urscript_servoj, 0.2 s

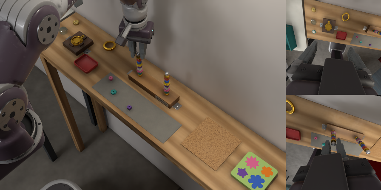R joints -14 60 14 69 0 36 -13, 535 -71 137, 0 0 -100, 45 -89 0, 21. L joints 0 35 16 92 0 38 0, 490 188 258, 0 0 -100, 0 -100 0, 94. Torso joints 909. Base. Camera -2 -655 976, 41 44 -80, 69 -72 -5
servoj([-0.2432, 1.0500, 0.2492, 1.2102, 0.0022, 0.6337, -0.2293]) # right
rq_move(199) # right
servoj([-0.0034, 0.6026, 0.2848, 1.5979, -0.0018, 0.6559, 0.0047]) # left
rq_move(0) # left
set_torso([0.909])
set_base([0.000, 0.000, 0.0000])

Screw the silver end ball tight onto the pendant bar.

servoj([-0.2408, 1.0445, 0.2564, 1.2112, 0.0077, 0.6258, -0.7073]) # right
set_base([0.000, 0.000, -0.0003])
